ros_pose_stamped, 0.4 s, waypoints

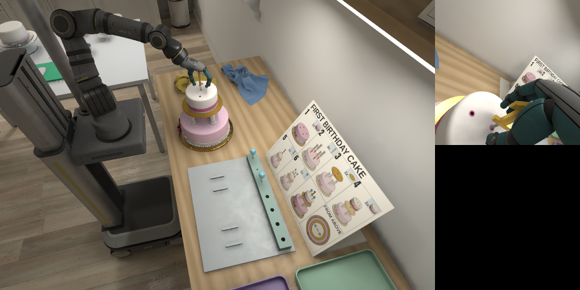R 442 -12 262, 6 -5 -100, 90 -42 7, 38, tips 13 14 105, 20 65 106, 5 64 106. Base. Camera 365 -829 882, 10 63 -77, 98 -20 -4
pose: {position: {x: 0.4418, y: -0.0118, z: 0.2618}, orientation: {x: 0.843, y: 0.536, z: 0.010, w: 0.035}}
gripper: {position: 0.0379}
thumb: {thumb_x: 0.0130, thumb_y: 0.0140, thumb_z: 0.1049}
index: {index_x: 0.0202, index_y: 0.0646, index_z: 0.1056}
middle: {middle_x: 0.0051, middle_y: 0.0642, middle_z: 0.1056}
base: {forward: 0.0000, left: 0.0000, turn_left: 0.000}

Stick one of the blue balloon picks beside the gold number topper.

pose: {position: {x: 0.4423, y: -0.0178, z: 0.3305}, orientation: {x: 0.843, y: 0.536, z: 0.010, w: 0.035}}
gripper: {position: 0.0378}
thumb: {thumb_x: 0.0131, thumb_y: 0.0139, thumb_z: 0.1049}
index: {index_x: 0.0200, index_y: 0.0642, index_z: 0.1055}
middle: {middle_x: 0.0050, middle_y: 0.0643, middle_z: 0.1055}
base: {forward: 0.0001, left: -0.0001, turn_left: 0.000}
